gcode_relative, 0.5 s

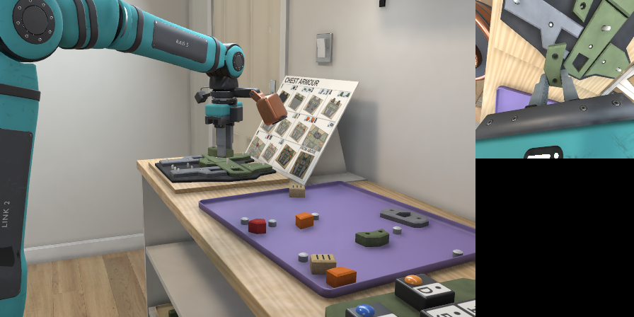R 512 481 95, 0 -1 -100, 60 80 0, 24. Base. Camera 372 -739 333, 14 97 -21, 99 -14 0

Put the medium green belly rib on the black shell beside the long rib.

G91 G1 X-61.4 Y83.8 Z-19.5 A0.0 B0.0 C-19.2 S13.7
